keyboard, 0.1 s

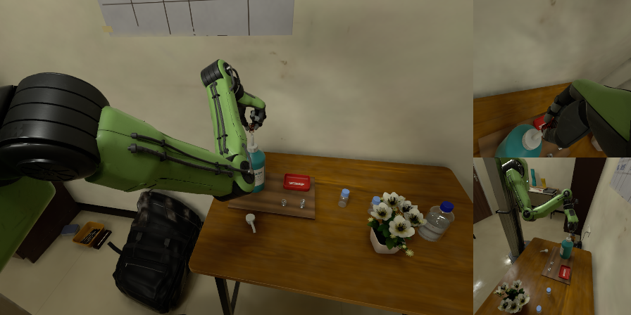R 20 442 717, 0 100 0, 91 0 41, 9, tips 15 34 124, 23 57 125, 6 59 125, -10 43 56. Base. Camera 729, -4 62 78, 100 6 0

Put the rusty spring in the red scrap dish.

> d5 r1 e1 x9
